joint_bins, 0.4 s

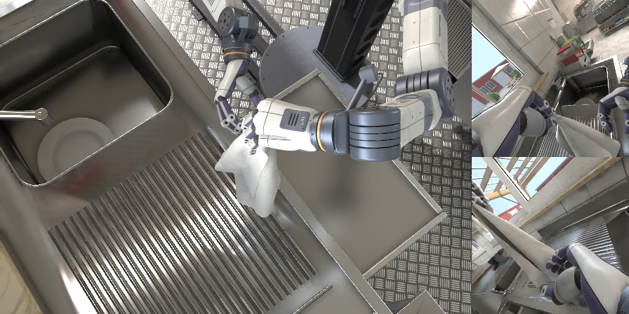R joints 62 3 -66 90 -157 41 -63, 570 258 1042, 0 96 -27, 100 0 0, 31, tips 15 24 125, 21 70 126, 4 70 126, -12 71 122, -28 72 109. L joints 98 45 -42 54 101 -94 -38, 634 342 1246, 20 -27 -94, -54 77 -34, 0, tips 15 -43 124, 22 -51 126, 5 -48 125, -12 -47 122, -28 -49 109. Torso joints 631. Camera 881 578 2056, -22 -26 -94, -80 60 2

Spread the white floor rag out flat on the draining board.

134 115 126 108 129 122 127 83 128 128 128 128 128 128 128 128 128 128 128 128 128 128 128 129 128 128 127 128 128 128 0 128 128 128 128 128 128 128 128 128 128 128 128 128 128 128 127
